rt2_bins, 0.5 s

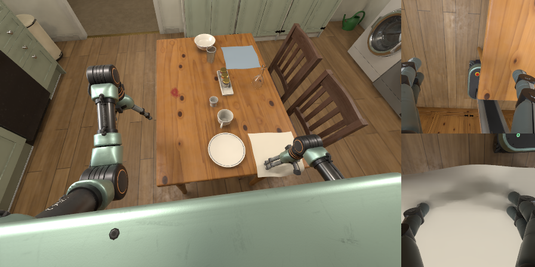R 320 -422 766, 1 0 -100, 0 100 0, 114, tips 0 -66 146, 12 64 147, -12 65 146. L 544 237 950, 0 0 -100, 0 -100 0, 126, tips 0 75 145, 12 -74 147, -12 -74 147. Camera 117 -8 1555, 47 -6 -88, -12 -99 0

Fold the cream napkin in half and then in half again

0 126 128 128 128 128 128 27 128 128 128 128 129 129 128 128 128 128 128 128 128 128 128 0 128 128 128 128 128 128 128 128 128
